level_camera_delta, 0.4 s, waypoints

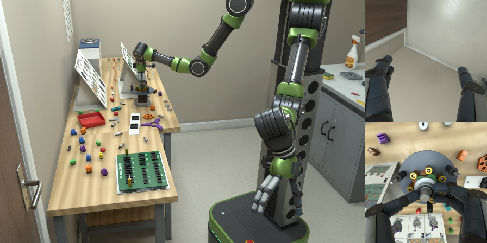R -238 725 2019, -1 100 5, 16 5 -99, 22, tips 0 -19 128, 12 20 130, -12 19 130. L 264 627 763, -15 88 -46, 87 33 35, 126, tips 0 75 145, 12 -74 147, -12 -74 147. Base. Camera 1654, 0 43 90, 100 -1 0

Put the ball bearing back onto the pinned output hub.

R500501500500500500505t500497500i500503500m500503500 L500500500 B500499500
